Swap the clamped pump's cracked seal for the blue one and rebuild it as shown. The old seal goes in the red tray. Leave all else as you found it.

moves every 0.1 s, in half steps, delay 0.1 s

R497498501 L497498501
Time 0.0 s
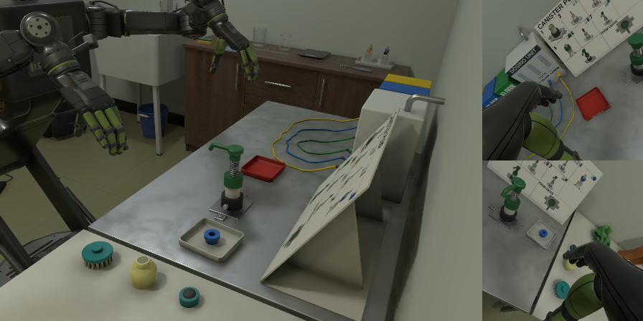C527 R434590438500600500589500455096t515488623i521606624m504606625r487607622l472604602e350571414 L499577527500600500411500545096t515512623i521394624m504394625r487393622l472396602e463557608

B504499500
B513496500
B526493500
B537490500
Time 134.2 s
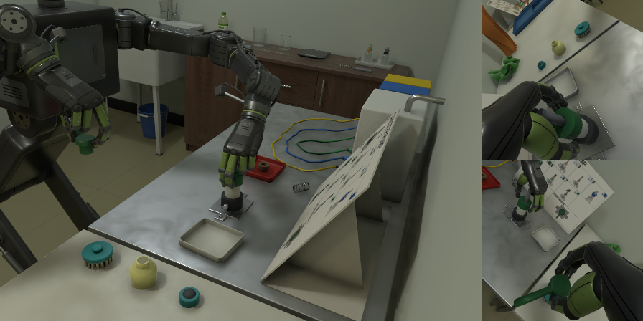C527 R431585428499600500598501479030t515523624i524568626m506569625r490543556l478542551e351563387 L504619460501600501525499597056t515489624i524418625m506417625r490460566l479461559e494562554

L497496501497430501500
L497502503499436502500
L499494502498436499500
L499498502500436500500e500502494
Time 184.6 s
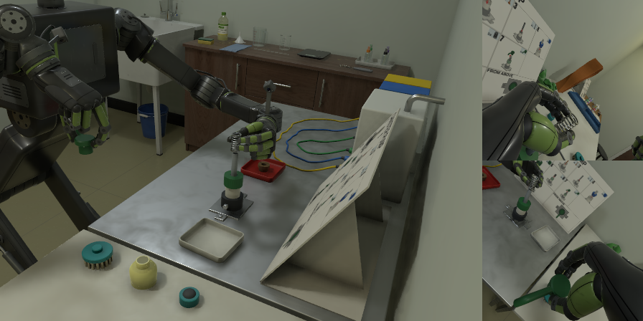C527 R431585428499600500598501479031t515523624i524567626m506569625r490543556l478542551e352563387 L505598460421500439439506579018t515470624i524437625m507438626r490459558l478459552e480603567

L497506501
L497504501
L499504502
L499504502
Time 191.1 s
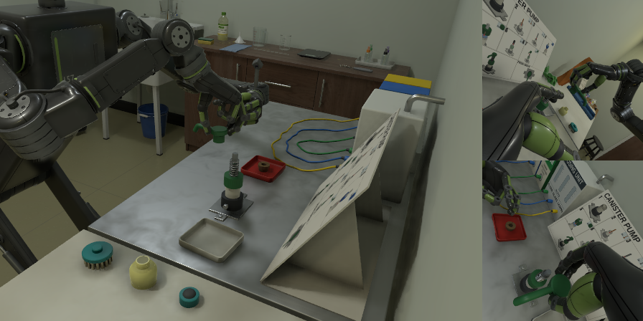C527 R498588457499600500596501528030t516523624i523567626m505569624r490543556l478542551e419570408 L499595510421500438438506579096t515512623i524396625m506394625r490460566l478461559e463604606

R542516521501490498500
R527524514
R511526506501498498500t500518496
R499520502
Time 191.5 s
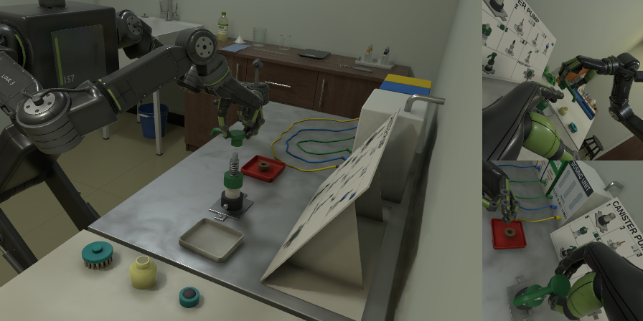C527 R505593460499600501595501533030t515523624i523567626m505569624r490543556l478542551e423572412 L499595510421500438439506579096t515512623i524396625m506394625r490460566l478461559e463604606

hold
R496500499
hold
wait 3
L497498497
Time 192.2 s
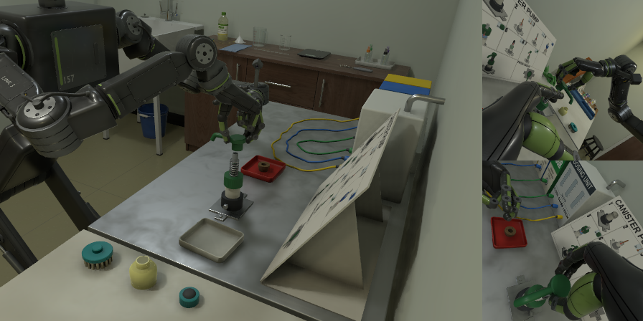C527 R505594460500600501595500533030t515522624i523567626m505569624r490543556l478542551e423572412 L499595510421500438439506579096t515512623i524396625m506394625r490460566l478461559e463604606

hold
L496498499
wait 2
R494502498
R492506499
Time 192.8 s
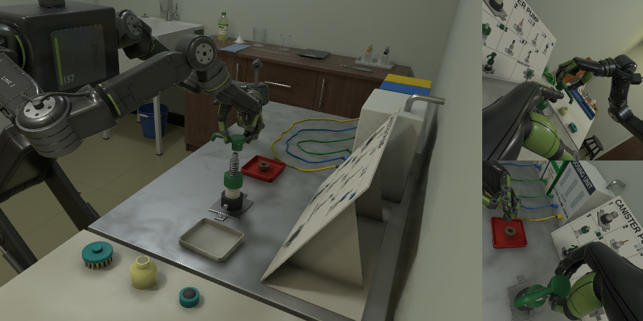C527 R504594460500600501595500533030t515522624i523567626m505569624r490543556l478542551e422573412 L499595510421500438439506579096t515512623i524396625m506394625r490460566l478461559e463605605

R492510499
R492508497
hold
hold
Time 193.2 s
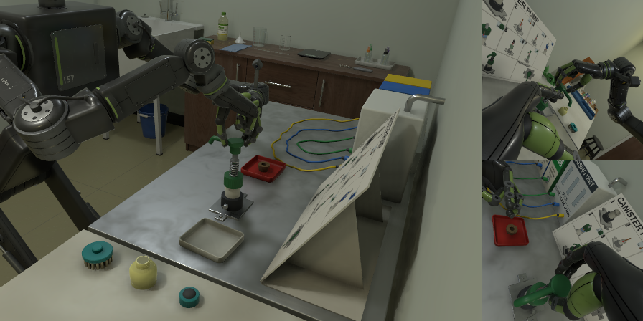C527 R503596460500600501595500532030t515522624i523567626m505569624r490543556l478542551e421574411 L499595510421500438439506579096t515512623i524396625m506394625r490460566l478461559e463605605

hold
R498498499
R498500499
R498502499
R498504499
R498504499
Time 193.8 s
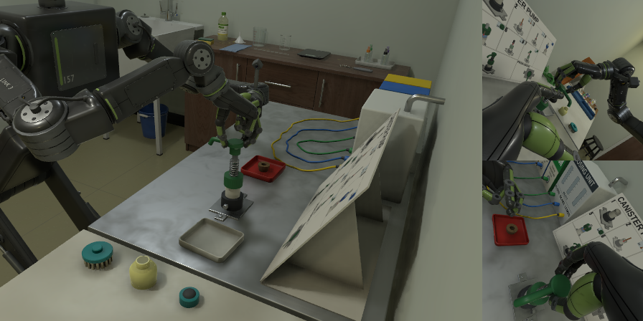C527 R504597460500600501595500533030t515522624i523567626m505569624r490543556l478542551e421574411 L499595510421500438439506579096t515512623i524396625m506394625r490460566l478461559e463605605

R496504499m501493498
R496506501
R496508501
R496508499
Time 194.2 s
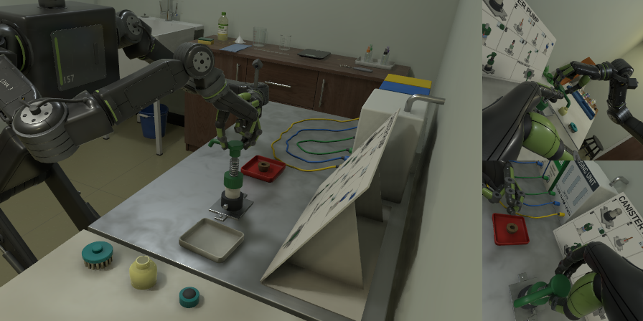C527 R503598460500600501595500533031t515523624i523567626m506569625r490543556l478542551e421575411 L499595510421500438439506579096t515512623i524396625m506394625r490460566l478461559e463605605

R496510499
R498512499
R498508499
R496506501
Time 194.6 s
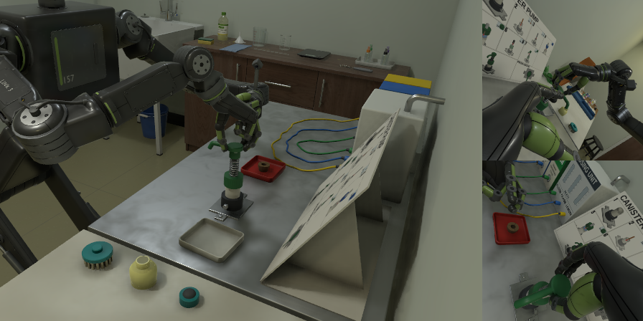C527 R504600460500600501595500533031t514523624i523567626m506569625r490543556l478542551e421576411 L499595510421500438439506579096t515512623i524396625m506394625r490460566l478461559e463605605

hold
R496506499
hold
Rt503522494i499489496m499491497
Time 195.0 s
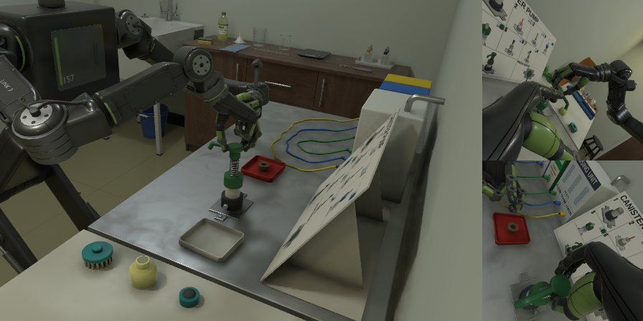C527 R503600460500600501595500533031t514523624i523567626m506569625r490543556l478542551e421576411 L499595510421500438439506579096t515512623i524396625m506394625r490460566l478461559e463605605

Rt504533489i498483494m499485495l500500501
R497506497t505537487i498482494m499484494
R498506495t505537486i497482494m500483494
Rl501500500
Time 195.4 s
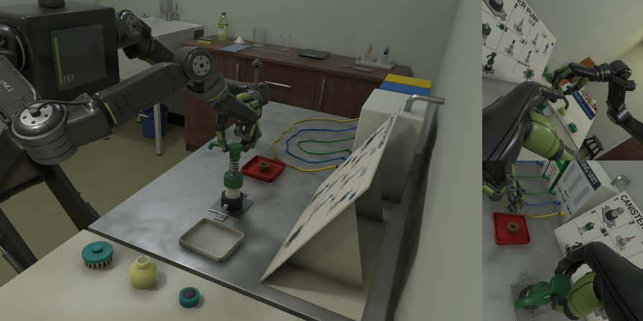C527 R504600460500600501595500533029t514523624i524566625m506569624r490543556l478542551e421576411 L499595510421500438439506579096t515512623i524396625m506394625r490460566l478461559e463605605

R497506497499500502500
R497508497
R497510497
R497512497
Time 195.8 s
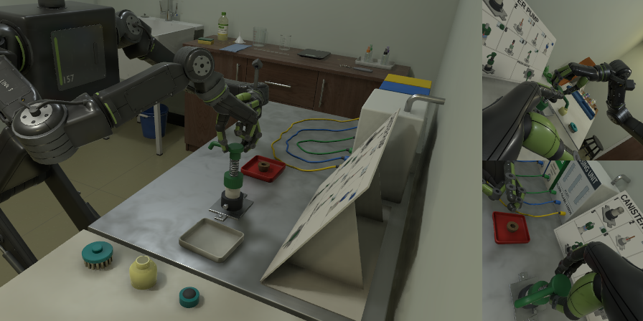C527 R504600460500600501594500533029t514524624i523567625m506569625r490543556l478542551e421576411 L499595510421500438439506579096t515512623i524396625m506394625r490460566l478461559e463605605

R497512497
R497512497
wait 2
R497514497
R497516497
hold
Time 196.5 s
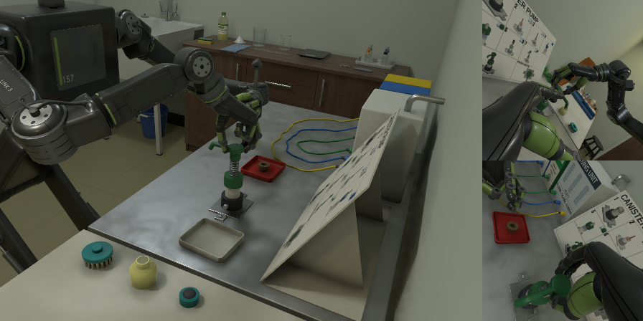C527 R504600460500600501594500533029t515524624i523567625m506569625r490543556l478542551e421576411 L498595510421500438439506579096t515512623i524396625m506394625r490460566l478461559e463605605

R497516497
R497518497
R497518497
R497516497
hold
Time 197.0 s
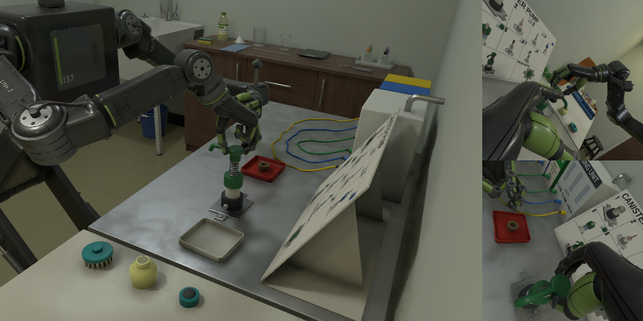C527 R504601460500600501594500533029t515524624i523567625m506569625r490543556l478542551e421576411 L498595510421500438439506579096t515512623i524396625m506394625r490460566l478461559e463605605

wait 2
R495518496
hold
R495520496
hold
R496522494t506536486i498481493m499483493
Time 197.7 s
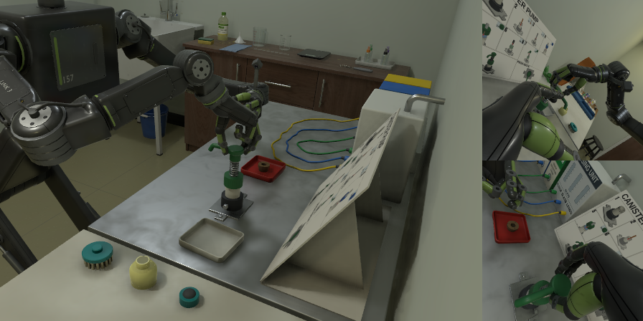C527 R504601460501600501594499533029t515524624i523567625m506569625r490543556l478542551e420576411 L498595510421500438439506579096t515512623i524396625m506394625r490460566l478461559e463605605

hold
Rt504536486i498482494m500483494
hold
R497520497t503535487i497483495m500485495
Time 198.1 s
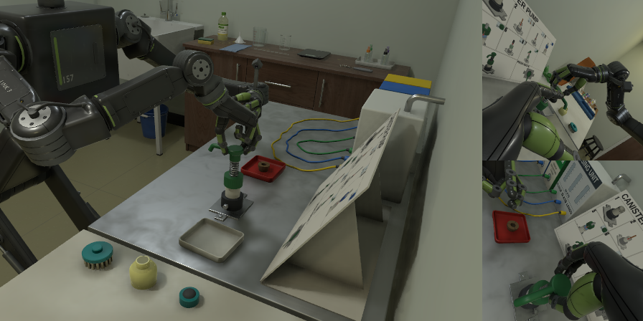C527 R504601460501600501594499533029t516524624i525566625m507569624r490543556l478542551e420576411 L498595510421500438439506579096t515512623i524396625m506394625r490460566l478461559e463605605

R496514499t503532489i497485496m499486496
R496508499t502529490i497486496m499487496
R496502501t502528491m499487496
R495496502t502526492i497486496m500488496
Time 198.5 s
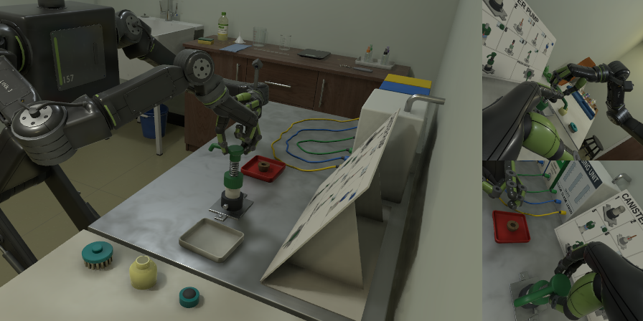C527 R504601460500600501595500533029t515524624i524567625m506569625r490543556l478542551e421576411 L499595510421500438439506579096t515512623i524396625m506394625r490460566l478461559e463605605

R495490502i498487496
R497486501t502525492
R497482501t502525493m500489496
R497480501t502524493
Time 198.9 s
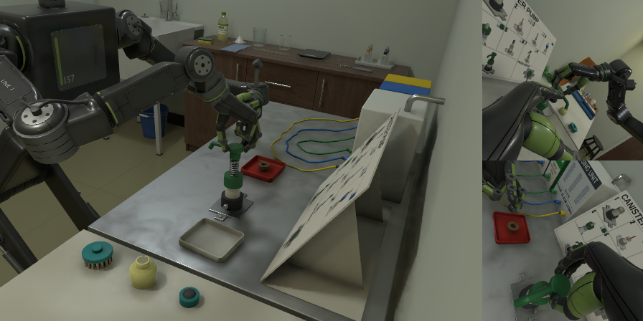C527 R504599460499600500595501533030t515524624i525567625m506569625r490543556l478542551e421575411 L499595510421500438439506579096t515512623i524396625m506394625r490460566l478461559e463605605

R498482499
R498484499i498488497
R496486499
R497488497
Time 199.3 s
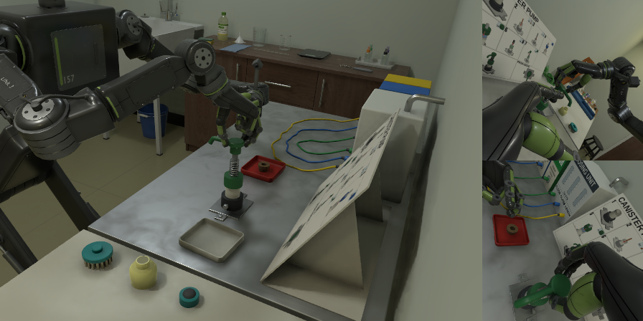C527 R504596460499600500594501533030t515523624i525567625m506569625r490543556l478542551e422573411 L499595510421500438439506579096t515512623i524396625m506394625r490460566l478461559e463605605

R497492497
hold
hold
R498502499
R498508499500502500500e501512504
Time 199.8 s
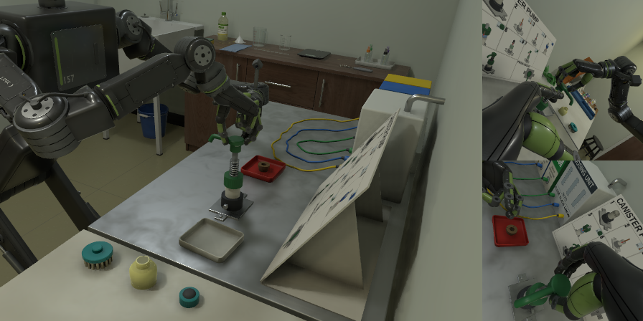C527 R504595460499600500595501533030t515523624i525567626m506569625r490543556l478542551e422573411 L499595510421500438439506579096t515512623i524396625m506394625r490460566l478461559e463605605

R496512499500504500500
R496510499500504500500
R497512497500504500500
R496512499
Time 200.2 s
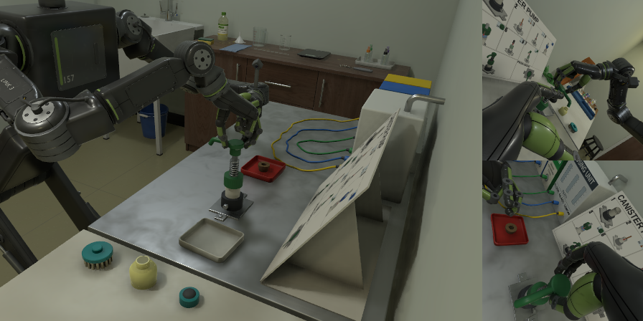C527 R504598460499600500595501530030t515523624i525567626m506569625r490543556l478542551e421575412 L499595510421500438439506579096t515512623i524396625m506394625r490460566l478461559e463605605

R498510499
R498508499
R496506501
R496504501
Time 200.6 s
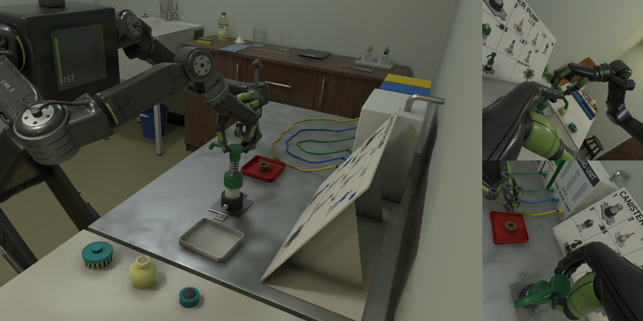C527 R504601460499600500596501530030t515523624i525567626m506569625r490543556l478542551e421576412 L499595510421500438439506579096t515512623i524396625m506394625r490460566l478461559e463605605

R496502499
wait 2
R498502499t502518495i498491497m499492497
Rt501506499i499497499m500497499
Rt500499500i500501500m500501500
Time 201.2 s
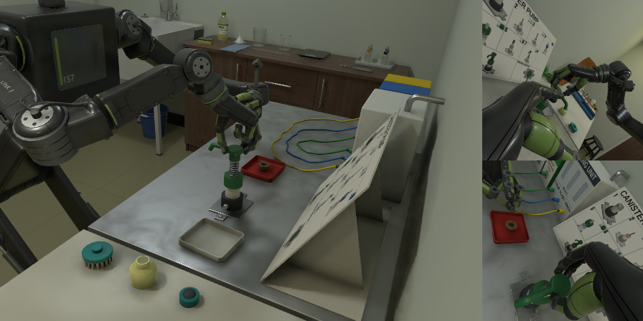C527 R504601460499600501596500530031t515522624i524567625m506570625r490543556l478542551e421576412 L499595510421500438439506579096t515512623i524396625m506394625r490460566l478461559e463605605

Rt500497500i500503500m501503500
Rt500496500i500505500m500505500
Rt500488500i500515500m500514500r500498503l501498502
Rt500491500i500512500m500509500r500497504l500499503
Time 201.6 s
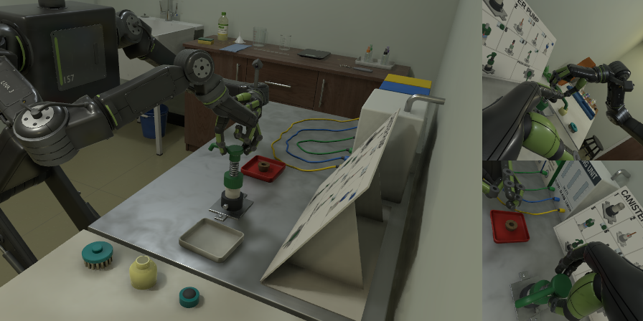C527 R504602460499600500596501530050t515514624i525578626m506580625r490542558l479541552e421577412 L499595510421500438439506579096t515512623i524396625m506394625r490460566l478461559e463605605

Rt500495500i499507500m500505500r500498507l500498506
hold
Rr500499503l500500503
Rr500500502l500500502
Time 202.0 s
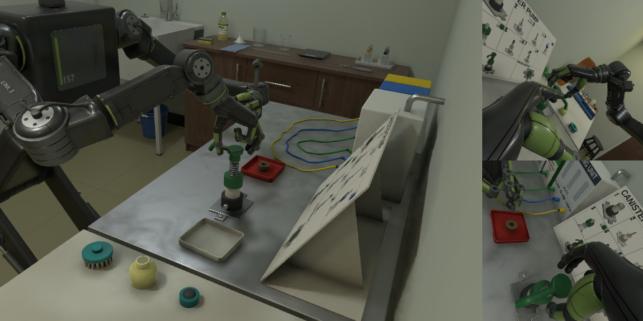C527 R504601460499600500595501530055t515512624i524581625m506582625r490540564l478540558e421576412 L499595510421500438439506579096t515512623i524396625m506394625r490460566l478461559e463605605

Rr500500502
hold
Rl501500501
Rr500500501
R496496499t500494500i500506500m500506500
R496482499500502500500t500482500i500518500m500518500
R498466499t500477498i500522499m500524500
R498450499501504498500
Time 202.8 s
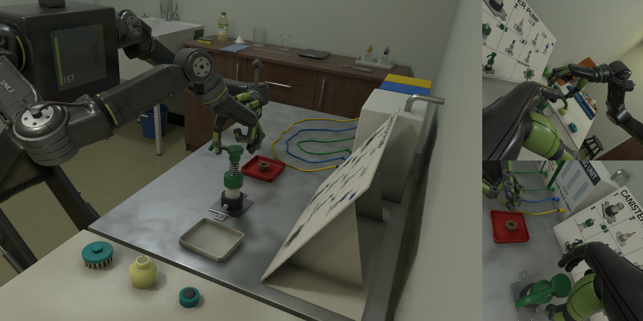C527 R503599460499600500596501529078t515500625i524594626m507594625r490540566l479539559e422575412 L499595510421500438439506579096t515512623i524396625m506394625r490460566l478461559e463605605

R491442495501506498500i500508499
R472446484500508500500
R450456472500512500500
R437472468500514500500
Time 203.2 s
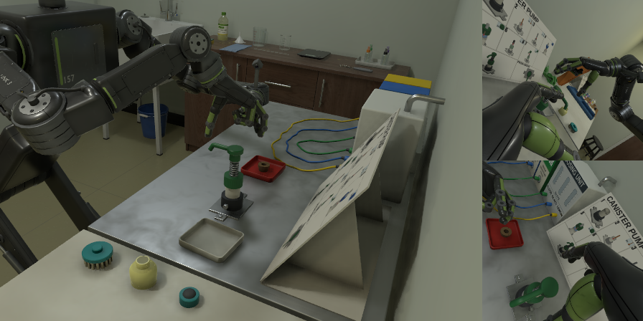C527 R500588458500600501597500524096t515488623i524605625m507607625r490540566l479540559e419569408 L499595510421500438439506579096t515512623i524396625m506394625r490460566l478461559e463605605

R433486466500514500500
R433494466499512502500e457510466
R433496468499512502500
R433496468499514502500
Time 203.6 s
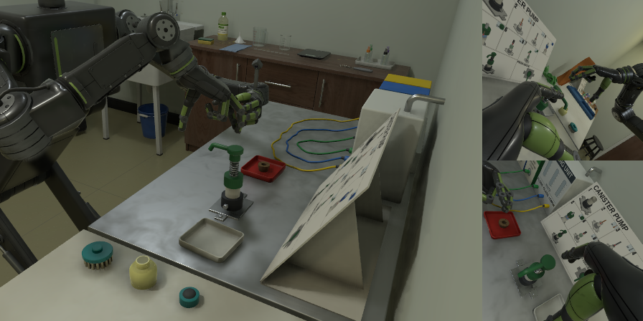C527 R485585451500600500599500514096t515488622i524604625m507607625r490540566l479540559e409570400 L499595510421500438439506579096t515512623i524396625m506394625r490460566l478461559e463605605

R431498466500514500500
R430496463500512500500
R430496463501512503500
R430496465501514503500
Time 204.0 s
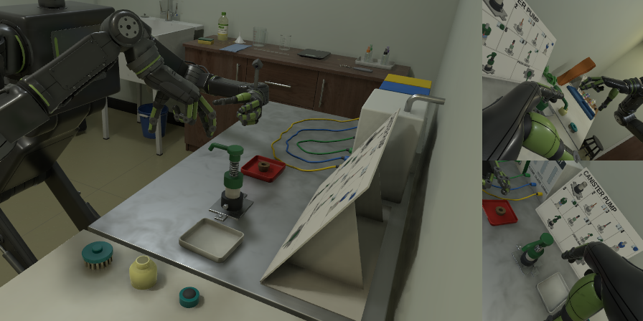C527 R468585443500600500600500502096t515488622i524604625m507607625r490540566l479540559e396570393 L499595510421500438439506579096t515512623i524396625m506394625r490460566l478461559e463605605

R431496466499514502500
R433492466499512502500
R433492466500512500500
R432494464500514500500
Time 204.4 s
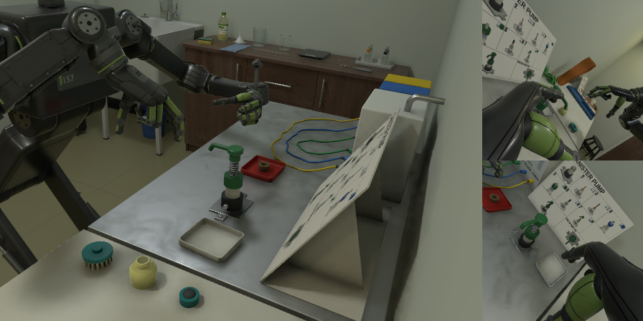C527 R455584436500600500600500493096t515488622i524604625m507607625r490540566l479540559e381569388 L499595510421500438439506579096t515512623i524396625m506394625r490460566l478461559e463605605

R432494464499514502500
R438494466499512502500
R444496472500510500500
R455498478500508500500
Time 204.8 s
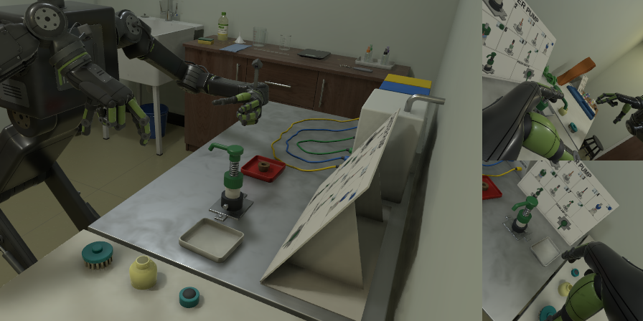C527 R441583429500600500599500483096t515488622i524604625m506607625r490540566l479540559e363566386 L498595510421500438439506579096t515512623i524396625m506394625r490460566l478461559e463605605

R467498486499506502500
R481498493
hold
hold
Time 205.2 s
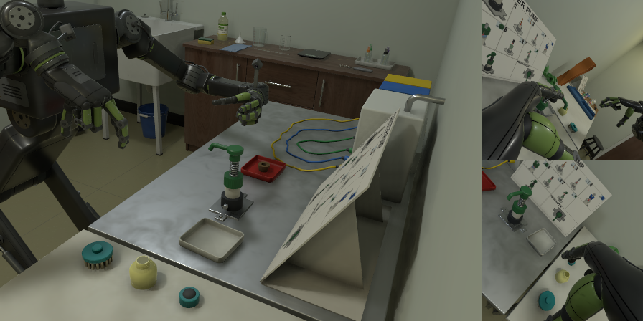C527 R435583426499600500598501480096t515488622i524604625m506607625r490540566l479540559e357564386 L498595510421500438439506579096t515512623i524396625m506394625r490460566l478461559e463605605

hold
hold
hold
hold
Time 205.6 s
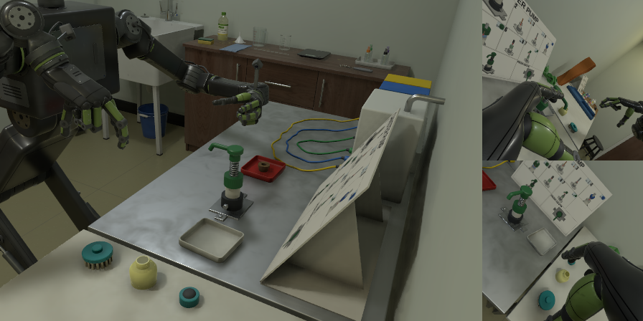C527 R435583426499600500598501480096t515488622i524604625m506607625r490540566l479540559e357564386 L499595510421500438439506579096t515512623i524396625m506394625r490460566l478461559e463605605

hold
hold
hold
hold
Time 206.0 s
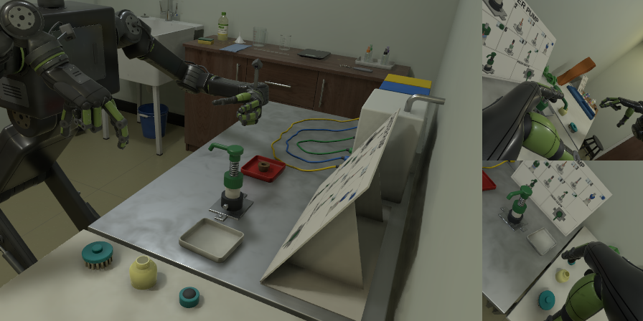C527 R435583426499600500598501480096t515488622i524604625m506607625r490540566l479540559e357564386 L498595510421500438439506579096t515512623i524396625m506394625r490460566l478461559e463605605

hold
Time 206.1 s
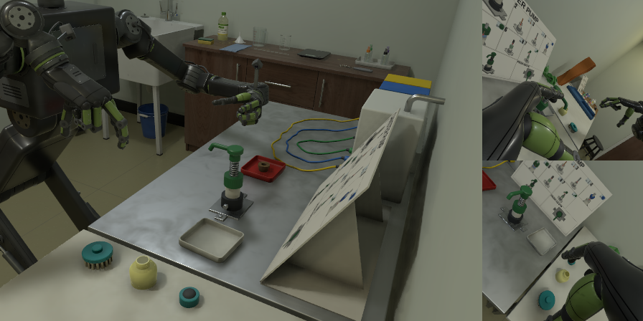C527 R435583426499600500598501480096t515488622i524604625m506607625r490540566l479540559e357564386 L498595510421500438439506579096t515512623i524396625m506394625r490460566l478461559e463605605

hold
hold
hold
hold
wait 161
done
